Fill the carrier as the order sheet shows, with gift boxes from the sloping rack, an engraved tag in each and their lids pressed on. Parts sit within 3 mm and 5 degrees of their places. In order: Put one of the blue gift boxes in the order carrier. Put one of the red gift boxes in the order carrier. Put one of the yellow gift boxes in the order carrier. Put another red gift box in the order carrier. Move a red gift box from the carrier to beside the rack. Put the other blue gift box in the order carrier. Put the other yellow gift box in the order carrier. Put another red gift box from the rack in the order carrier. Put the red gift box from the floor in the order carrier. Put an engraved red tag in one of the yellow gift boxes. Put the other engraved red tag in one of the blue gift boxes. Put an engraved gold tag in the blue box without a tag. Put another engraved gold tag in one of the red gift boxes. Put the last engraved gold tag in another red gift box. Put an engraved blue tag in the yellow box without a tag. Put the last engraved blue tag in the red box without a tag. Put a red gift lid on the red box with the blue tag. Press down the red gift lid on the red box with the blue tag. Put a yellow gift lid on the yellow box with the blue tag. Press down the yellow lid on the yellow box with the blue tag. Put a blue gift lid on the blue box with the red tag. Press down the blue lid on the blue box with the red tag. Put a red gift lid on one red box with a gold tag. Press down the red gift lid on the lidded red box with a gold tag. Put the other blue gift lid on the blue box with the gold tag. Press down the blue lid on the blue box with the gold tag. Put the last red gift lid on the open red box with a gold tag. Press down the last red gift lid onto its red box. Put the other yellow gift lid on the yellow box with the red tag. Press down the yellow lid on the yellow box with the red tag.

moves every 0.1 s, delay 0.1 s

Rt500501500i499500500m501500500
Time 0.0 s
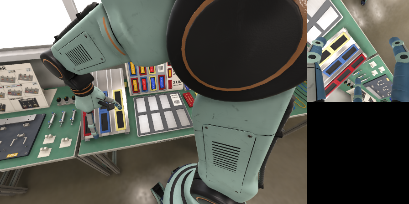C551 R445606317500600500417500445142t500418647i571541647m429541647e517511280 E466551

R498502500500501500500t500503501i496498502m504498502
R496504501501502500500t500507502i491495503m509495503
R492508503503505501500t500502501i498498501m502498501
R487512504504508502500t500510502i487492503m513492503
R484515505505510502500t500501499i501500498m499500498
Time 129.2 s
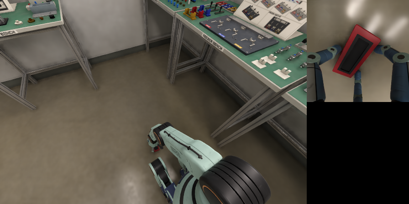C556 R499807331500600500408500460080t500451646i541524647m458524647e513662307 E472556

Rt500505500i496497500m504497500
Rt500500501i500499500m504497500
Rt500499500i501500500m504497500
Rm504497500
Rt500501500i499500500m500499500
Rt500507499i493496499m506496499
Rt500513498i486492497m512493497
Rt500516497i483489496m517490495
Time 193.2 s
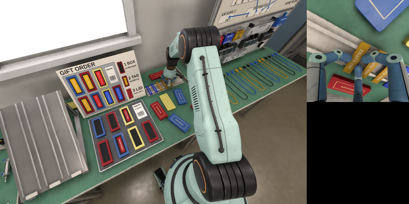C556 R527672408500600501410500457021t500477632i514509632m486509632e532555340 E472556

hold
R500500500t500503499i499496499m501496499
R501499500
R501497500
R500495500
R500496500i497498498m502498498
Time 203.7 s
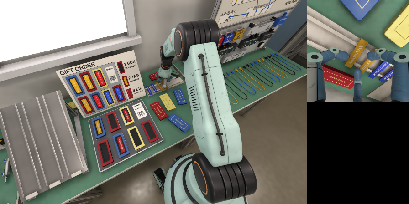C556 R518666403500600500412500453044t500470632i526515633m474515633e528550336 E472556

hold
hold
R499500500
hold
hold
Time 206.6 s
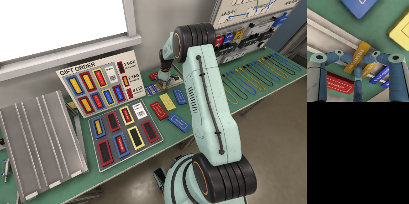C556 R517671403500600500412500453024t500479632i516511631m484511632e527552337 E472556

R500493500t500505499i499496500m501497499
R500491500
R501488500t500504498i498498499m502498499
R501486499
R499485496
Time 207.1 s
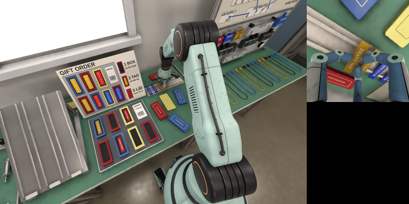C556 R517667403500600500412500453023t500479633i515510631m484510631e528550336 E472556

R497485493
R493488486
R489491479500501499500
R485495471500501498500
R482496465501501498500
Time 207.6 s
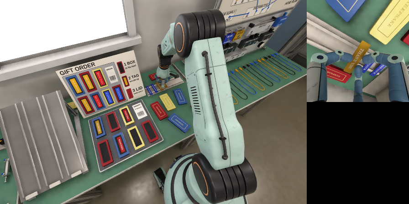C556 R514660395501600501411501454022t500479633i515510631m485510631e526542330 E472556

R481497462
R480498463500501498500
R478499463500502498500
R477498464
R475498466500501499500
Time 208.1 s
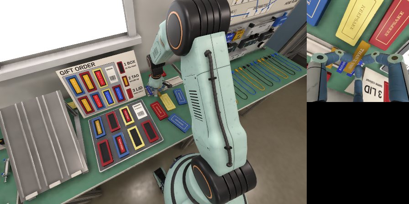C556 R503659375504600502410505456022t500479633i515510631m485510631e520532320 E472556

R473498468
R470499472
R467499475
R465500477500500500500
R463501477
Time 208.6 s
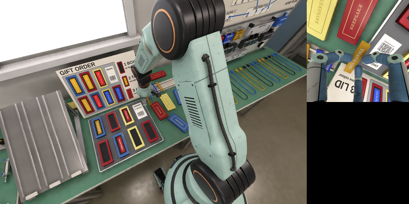C556 R486658359505600503410506457022t500479633i515510631m485510631e513528311 E472556

R463501477
R463500478
R463501477
R465502477
R464502478
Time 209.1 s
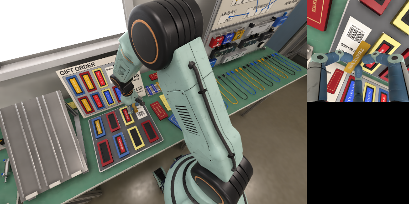C556 R466659346506600503410507457022t500479633i515510631m485510631e503529306 E472556

R463501478
R463501478
R464502479
R466502479
R470502481
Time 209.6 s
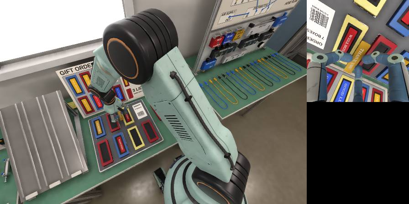C556 R446660334506600503410507457022t500479633i515510631m485510631e493533301 E472556

R478504485
R486505491
R492509495
R496511498
R498510500
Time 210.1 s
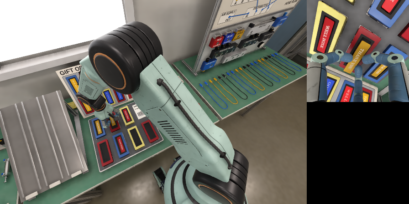C556 R437663329506600503410506457022t500479633i515510631m485510631e487537298 E472556

R500508500
R500505500
hold
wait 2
R500501499
R499503499500499500500
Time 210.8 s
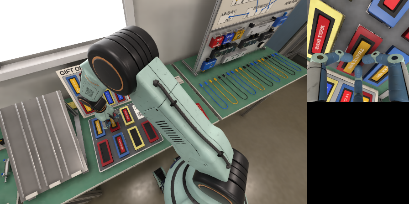C556 R437666328505600503410506457022t500479633i515510631m485510631e485539299 E472556

R499504499
R499503500
R500502500
hold
hold
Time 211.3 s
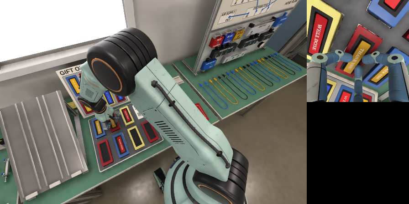C556 R436667328505600503410506456022t500479633i515510631m485510631e484540299 E472556

hold
Rt500502499i500499499m500499499
Rt500499500i499500500m501500500
Rt500498500i502501500m498501500
Rt500495500i504502500m496502500
Rt500491501i509505501m491505501
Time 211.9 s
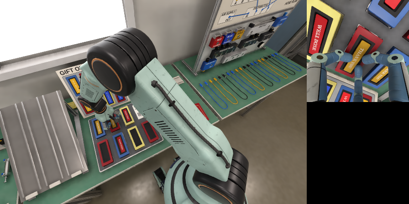C556 R436667328505600503410506456022t500478633i515511631m485510631e484540299 E472556

Rt500493500i509504501m491504501
hold
Ri504501501m496501501
hold
hold
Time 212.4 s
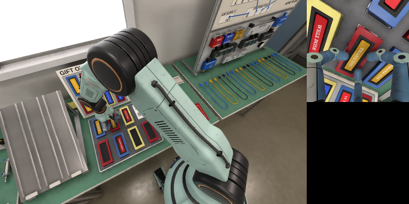C556 R436667328505600503410506456043t500470633i525515632m475515632e484540299 E472556

R500496500
R500491500
R501486501
R503484504
R510487509
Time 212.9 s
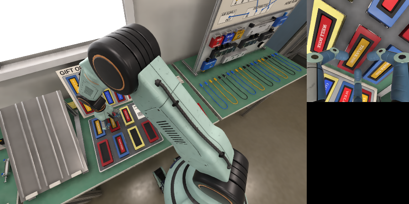C556 R437664328505600503410506456044t500470633i525515632m474515633e486538299 E472556

R518491514
R526494522
R533497527499499501500
R535499529
R536499529
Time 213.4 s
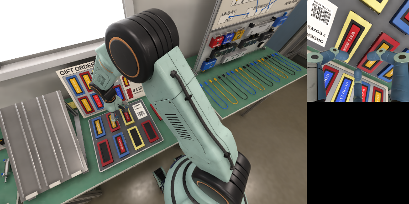C556 R450659339504600502411504455044t500470633i525515632m474515633e494533302 E472556

R536498529500500500500
R537499529500500501500
R537500530
R536499530500500500500
R536499530500500500500
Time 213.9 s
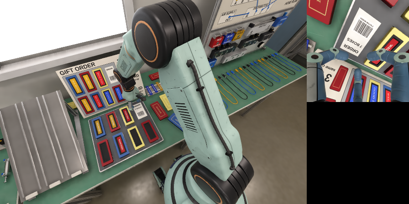C556 R470659355502600501411503455044t500470633i525515632m474515633e504531309 E472556

R538498531500499501500
R537499531
R537500531500500500500
R536501530500500500500
R536501530
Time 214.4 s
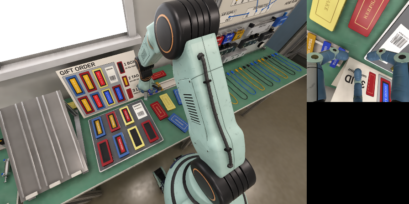C556 R490658372501600500411501454044t500470633i525515632m474515633e514532317 E472556

R533502533500500501500
R528505536
R521508536
R514511534
R509512527
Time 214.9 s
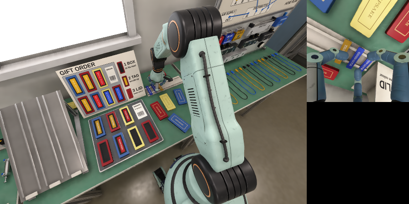C556 R505661391499600500411499454044t500470633i525515632m474515633e522539327 E472556

R507511519
R504511511
R502511505
R501510502
R500509500
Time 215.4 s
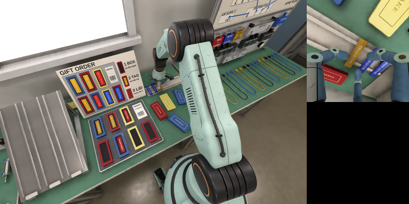C556 R508667398500600500411500454044t500470633i525515632m474515633e523548333 E472556

R500505500
hold
hold
R500502500
R499504501
R499505501
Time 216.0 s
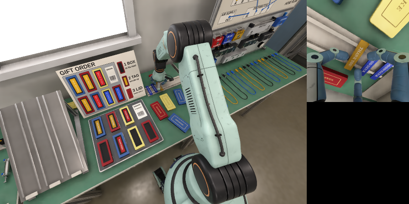C556 R508669399500600500411500454044t500470633i525515632m474515633e523549334 E472556

R500505501
R500504500
R500503500
hold
Rt500504500i495497500m505497500
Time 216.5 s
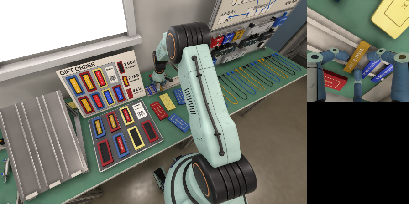C556 R508671399500600500411500454043t500470633i525515632m474515632e522551335 E472556

Rt500510500i490494500m510494500
Rt500506499
Rt500504499i496497500m504498500
Rt500502500i498498500m502499500
Rt500499500i499499499m501499499
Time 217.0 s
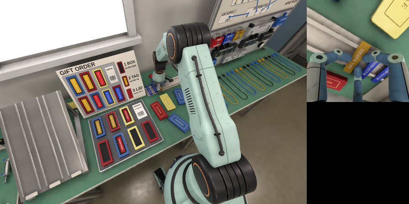C556 R508671399500600500411500454025t500477632i517510632m483510632e522551335 E472556

Rt500501499i496497498m504498498
hold
R500500500t500503499i495497498m504497498
Rm503497499
Rt500504499
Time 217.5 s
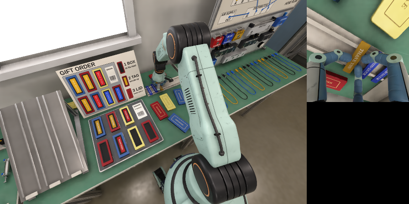C556 R508671399500600500411500454021t500477632i513509631m486509631e522551335 E472556

hold
Ri499497499m501497499
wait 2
R500499500
R500497500m500496499
R500495500
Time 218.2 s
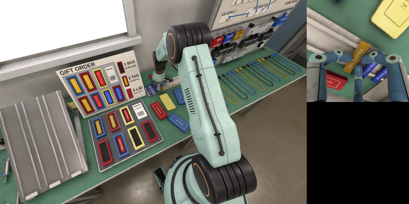C556 R508671399500600500411500454019t500477632i513508631m487509631e522551335 E472556

R500492500
R500489499
R500486499i500498500m499496500
R500484497
R500485493
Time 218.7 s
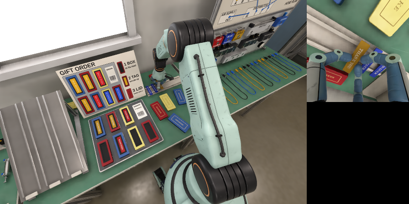C556 R508666399500600501411500454019t500477633i512508631m487508631e523548333 E472556

R499488486500500499500t500505498i497498499m503498499
R497492478i498498499m503499499
R494494469500500499500t500504498
R492495463500500498500i500499500m501499500
R492497459501500498500t500503498m500499500
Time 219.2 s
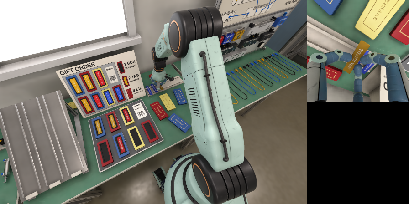C556 R506660389501600501411501454017t500478633i511508631m488508631e522539326 E472556

R491498458501500498500i501499500m499499500
R489498459500500498500t500502499
R487499460500501498500m499499501
R484499462i501499501
R480498463m499500501
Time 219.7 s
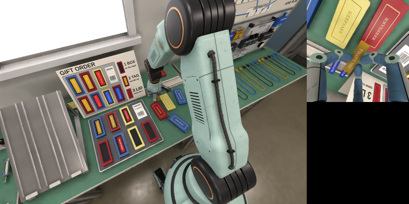C556 R501659367505600503411506455018t500478633i512508631m488508631e519529315 E472556

R477499464
R476500466
R474501467
R473500468i501499500m499499500
R473500469
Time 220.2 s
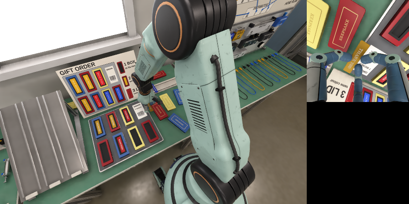C556 R488659347505600503411506455019t500478633i512508632m487509632e513524305 E472556

R473500469
R472500468
R472500467
R472501467
R472501466
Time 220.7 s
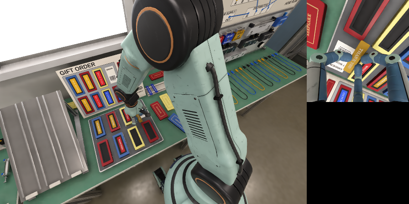C556 R473659330506600503411506455019t500478633i513508632m487508632e506523298 E472556

R473501467
R473500467
R472500467
R472500467
R472501469
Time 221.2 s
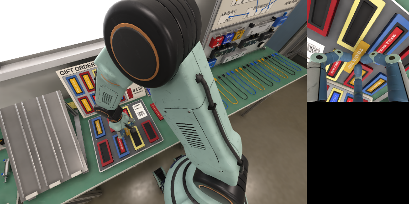C556 R458659311506600503411506455019t500478633i513508632m487508632e498524290 E472556

R472501469
R472502468
R472501469
R474501471
R478502475
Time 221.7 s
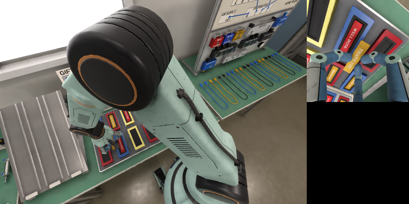C556 R443659294505600503411506455019t500478633i513508632m487508632e489526282 E472556

R484504482
R489506487
R493509492
R497511497
R499510499
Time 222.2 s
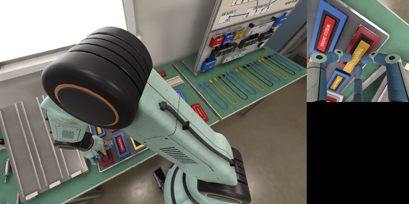C556 R434662285505600503411506455019t500478633i513508632m487508632e483530278 E472556

R500508500
hold
hold
hold
R500501500
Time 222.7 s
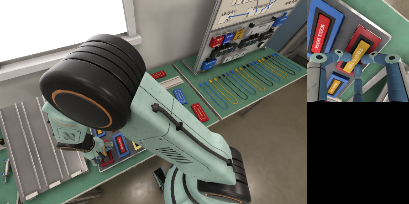C556 R434666284505600503411506455019t500478633i513508632m487508632e481532279 E472556

R499503500500501500500
R499503500
R500503499
hold
R500500500
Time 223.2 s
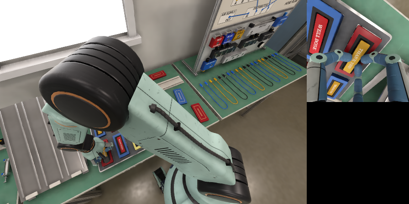C556 R434667284505600503410506456019t500478633i513508632m487508632e480533279 E472556

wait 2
Rt500501499
Rt500499499i504501500m496501500
Rt500495500i509504500m491504500
Rt500493500i512506500m488506500
Ri510506500
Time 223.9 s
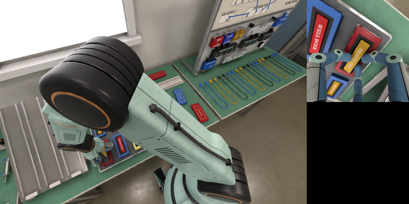C556 R434667284505600503410506456022t500477633i514509632m485509632e480533279 E472556

hold
hold
Rm499501500
hold
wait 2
R500496500
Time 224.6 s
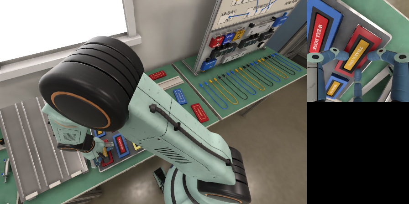C556 R434667284505600503410506456044t500470633i526515632m474515633e480533279 E472556

R500490501
R502485502
R505483505
R511488512
R517493521
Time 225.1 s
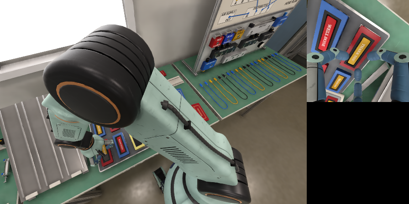C556 R435660286505600503410505456044t500470633i526515632m474515633e484529279 E472556

R524497529
R530499534
R532500537500500501500
R532500538
R532499538
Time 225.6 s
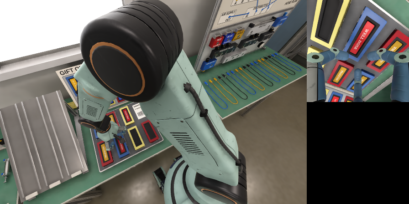C556 R450659303504600502410504456044t500470633i526515632m474515633e493525286 E472556

R532500539500500500500
R533500539
R533501539
R532500537500500500500
R531499537
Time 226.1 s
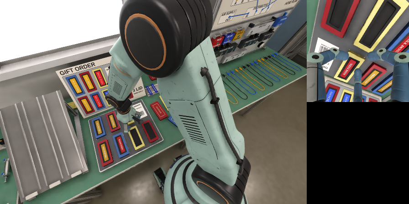C556 R468659325503600501410503456044t500470633i526515632m474515633e503523296 E472556

R531499536501500501500
R532500536
R533499537500500500500
R533499539
R533499539500500500500
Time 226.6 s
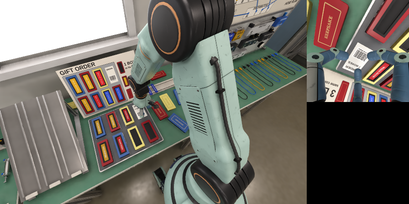C556 R484659343501600501410501456044t500470633i526515632m474515633e512524304 E472556

R533500537
R532500537
R530500538501499500500
R524501540500499501500
R517502543
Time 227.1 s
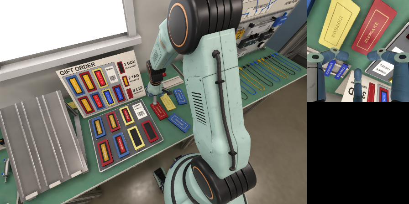C556 R503659366500600500411500455044t500470633i526515632m474515633e520527314 E472556

R505504542
R495505540
R488506537
R485506534
R487508526
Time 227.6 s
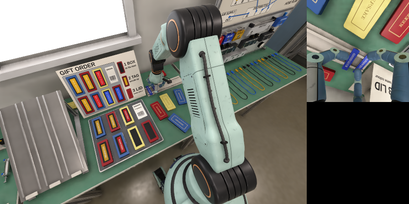C556 R502661388500600499411500455044t500470633i526515632m474515633e521538326 E472556

R490510517
R494512509
R497513505
R499512502
R499510500
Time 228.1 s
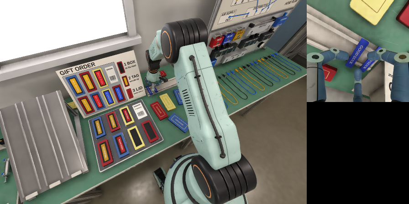C556 R499667395500600500411500455044t500470633i526515632m474515633e518547332 E472556

hold
hold
R500500500
hold
hold
R500502500
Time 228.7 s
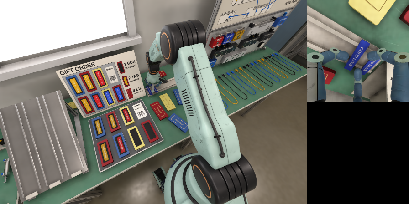C556 R498669394500600500411500455044t500470633i526515632m474515633e518549332 E472556

R500504499
R500505499
R500504500
hold
hold
